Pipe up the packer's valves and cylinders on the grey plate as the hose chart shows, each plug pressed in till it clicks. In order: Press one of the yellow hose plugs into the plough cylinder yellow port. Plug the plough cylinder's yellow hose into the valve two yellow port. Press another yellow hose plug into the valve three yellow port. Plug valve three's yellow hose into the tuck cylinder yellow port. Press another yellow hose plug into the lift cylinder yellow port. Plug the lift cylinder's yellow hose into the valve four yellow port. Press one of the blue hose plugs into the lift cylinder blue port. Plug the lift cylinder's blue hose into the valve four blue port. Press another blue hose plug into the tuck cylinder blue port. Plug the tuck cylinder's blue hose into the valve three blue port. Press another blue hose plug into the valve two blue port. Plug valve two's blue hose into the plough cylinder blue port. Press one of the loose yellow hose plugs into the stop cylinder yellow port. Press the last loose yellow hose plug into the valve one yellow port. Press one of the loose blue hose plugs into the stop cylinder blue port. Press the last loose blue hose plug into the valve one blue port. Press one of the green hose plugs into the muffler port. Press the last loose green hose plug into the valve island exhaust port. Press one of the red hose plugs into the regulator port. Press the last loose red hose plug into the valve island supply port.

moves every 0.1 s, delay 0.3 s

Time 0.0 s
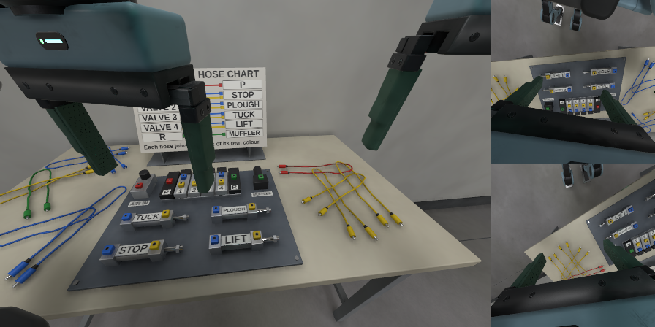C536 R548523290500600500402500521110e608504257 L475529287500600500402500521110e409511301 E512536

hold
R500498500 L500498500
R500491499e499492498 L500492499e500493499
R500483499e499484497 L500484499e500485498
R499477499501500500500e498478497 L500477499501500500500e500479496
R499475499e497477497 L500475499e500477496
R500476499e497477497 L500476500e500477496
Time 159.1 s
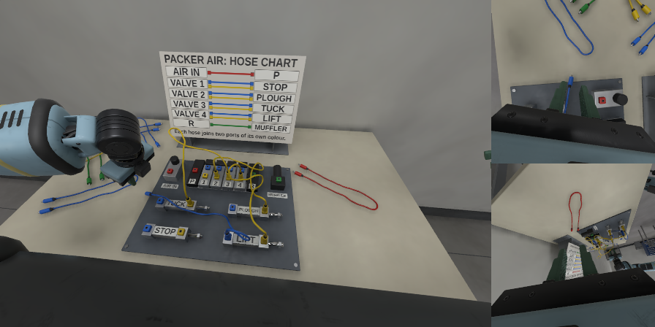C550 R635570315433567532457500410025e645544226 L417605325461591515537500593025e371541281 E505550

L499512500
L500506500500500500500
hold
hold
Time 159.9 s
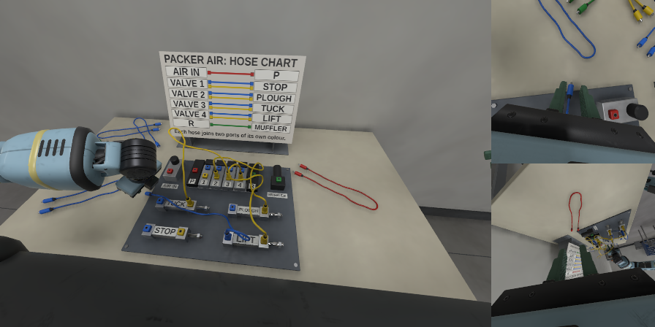C550 R635570315433567532457500410025e645544226 L414616326453586520539500592025e373546284 E505550

L497527501e506509505
L498523501e505508504
L500514500500500500500
L500508500
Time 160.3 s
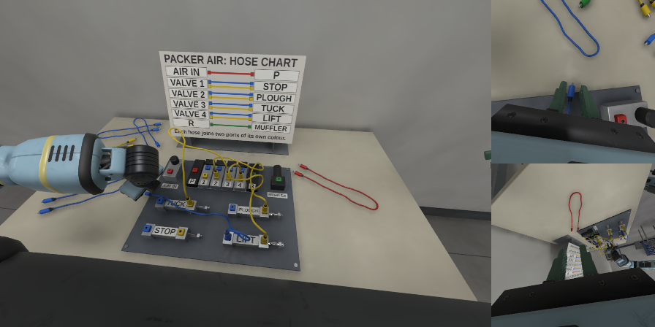C550 R635570315433567532457500410025e645544226 L413623326452586520538500593025e374547284 E505550

L500508499499500500475
L500508499499500499500
hold
hold
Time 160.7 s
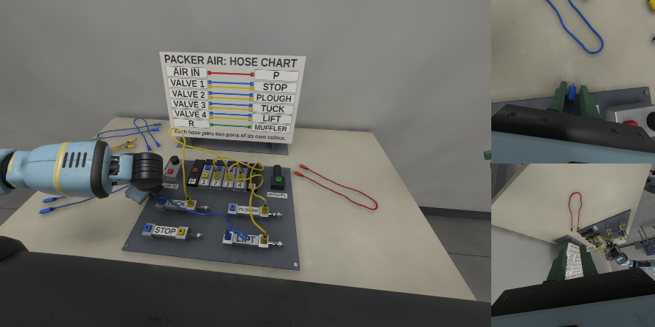C550 R635570315433567532457500410025e645544226 L413628327452585521537499593024e375550286 E505550

hold
hold
hold
L499500496
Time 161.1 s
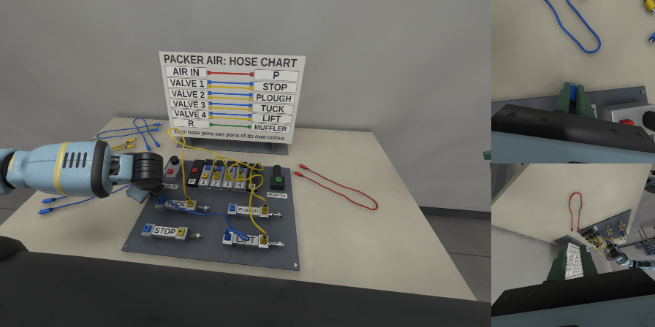C550 R635570315433567532457500409025e645544226 L413628328453585522538497593012e375550286 E505550

L498494499
L491490505
L486492507
L488499505
L494505502
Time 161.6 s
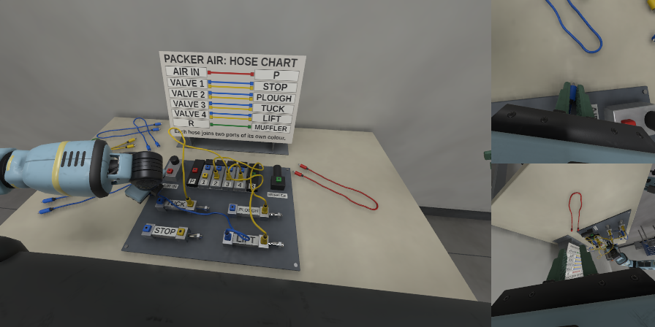C550 R635570315433567532457500410025e645544226 L413627327453586520538499593012e375549285 E505550

L498507501
L500506501500500500514
L500503500500500500513
L500501499
